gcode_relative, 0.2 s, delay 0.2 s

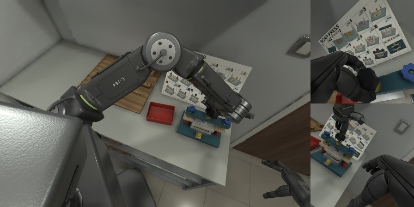R 543 -190 250, -10 26 -96, 72 68 12, 81, tips 13 -10 103, 18 89 104, 3 90 105, -11 90 102, -24 88 86. L 589 100 201, 0 1 -100, -50 -87 0, 48, tips 13 -8 105, 20 -68 106, 6 -68 106, -9 -34 55, -18 -33 50. Base. Camera 187 -57 753, 29 47 -83, 88 -47 4

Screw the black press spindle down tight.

T2 G91 G1 X-0.3 Y0.9 Z0.4 A-0.3 B0.1 C-22.7 S31.3
T2 M100 (thumb) 0.9 -17.9 -3.8
T2 M100 (index) -0.1 10.6 -2.0
T2 M100 (middle) 0.0 9.6 -2.2
T2 M100 (ring) 0.0 0.0 -2.1
T2 M100 (little) 0.8 0.0 -2.1
